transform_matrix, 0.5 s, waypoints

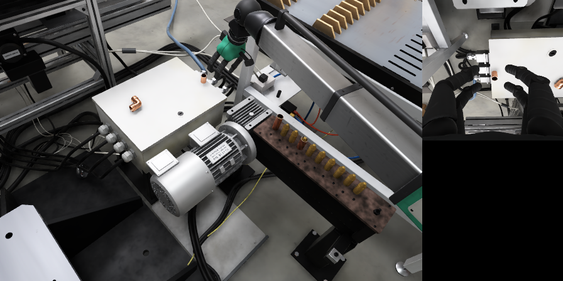R 990 -231 109, 25 0 -97, 0 100 0, 45, tips 18 -30 147, 18 30 147, -18 30 146, -18 -30 146. Camera 473 386 759, 39 -46 -80, -68 -73 9
matrix: -0.967 0.003 0.254 0.990 0.003 1.000 -0.002 -0.231 -0.254 -0.001 -0.967 0.109; gripper: 0.045; thumb: 0.018 -0.030 0.147; index: 0.018 0.030 0.147; middle: -0.018 0.030 0.146; ring: -0.018 -0.030 0.146

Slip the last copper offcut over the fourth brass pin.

matrix: -0.966 0.003 0.258 1.085 0.003 1.000 -0.002 -0.226 -0.258 -0.001 -0.966 0.102; gripper: 0.044; thumb: 0.018 -0.031 0.147
